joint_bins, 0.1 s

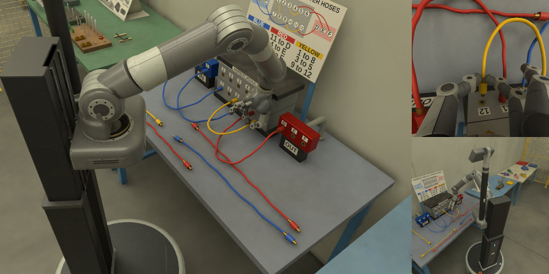R joints -1 57 32 89 -41 55 -91, 579 269 87, -13 9 -99, -46 88 14, 5, tips 0 -9 176, 30 95 176, 0 19 176, -30 94 177. Torso joints 866. Base. Camera 228 -830 1026, 11 73 -67, 99 -11 5

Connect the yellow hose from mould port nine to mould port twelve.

128 129 128 126 128 129 127 0 128 128 128 128 128 128 128 128 128 128 128 128 128 128 128 128
